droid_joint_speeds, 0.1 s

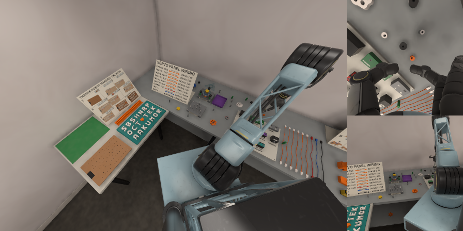R joints 60 54 -9 79 11 48 15, 391 -723 75, 0 0 -100, 5 -100 0, 25, tips 0 -27 158, 30 122 159, 0 21 160, -30 122 159. Torso joints 502. Base. Camera 9 186 871, 54 -13 -83, -24 -97 0

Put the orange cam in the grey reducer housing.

[0.00, 0.22, -0.08, -0.16, 0.10, -0.04, 0.31, 0.86, 0.000, 0.000, 0.000, 0.000, 0.000, 0.000, 0.000, -0.014, -0.005, 0.000, 0.000, 0.000, 0.000, 0.000, 0.000, 0.00]
